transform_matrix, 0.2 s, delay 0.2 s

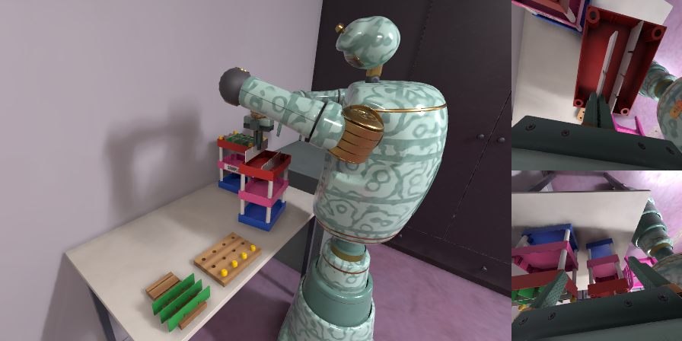R 398 -371 303, -1 50 -87, -100 -2 0, 110. L 414 -31 344, 0 1 -100, -100 0 0, 2. Base. Camera 4 827 679, 39 -82 -42, -89 -45 4
right matrix: 0.015 -1.000 -0.006 0.398 -0.866 -0.016 0.500 -0.371 -0.500 -0.003 -0.866 0.303; gripper: 0.110
left matrix: 0.003 -1.000 -0.005 0.414 -1.000 -0.003 0.010 -0.031 -0.010 0.005 -1.000 0.344; gripper: 0.002
base: 0.000 0.000 0.000

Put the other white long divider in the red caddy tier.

right matrix: 0.015 -1.000 -0.006 0.398 -0.865 -0.016 0.501 -0.371 -0.501 -0.003 -0.865 0.303
left matrix: 0.009 -1.000 0.004 0.414 -1.000 -0.009 0.000 -0.069 0.000 -0.004 -1.000 0.323; gripper: 0.000
